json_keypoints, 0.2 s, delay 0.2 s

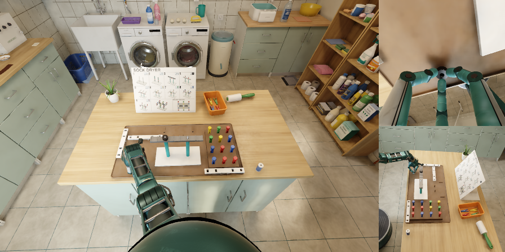R 514 314 888, 0 0 -100, -69 -73 0, 18, tips 0 -19 151, 16 9 151, -12 7 149. Base. Head 5 49. Camera 107 6 1714, 66 5 -75, 8 -100 0
{"arm": {"points": [514.3, 314.1, 1008.3, 527.5, 327.9, 888.3, 501.3, 300.4, 888.3], "thumb": [0.0, -18.6, 151.4], "index": [16.4, 9.5, 151.2], "middle": [-12.5, 7.2, 149.3]}, "base": [0.0, 0.0, 0.000], "head": [0.080, 0.853]}

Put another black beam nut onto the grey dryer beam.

{"arm": {"points": [514.1, 314.8, 1022.1, 520.9, 322.0, 902.1, 507.2, 307.5, 902.1], "thumb": [0.0, -11.5, 148.8], "index": [5.5, 3.1, 146.0], "middle": [-6.3, 3.6, 146.6]}}
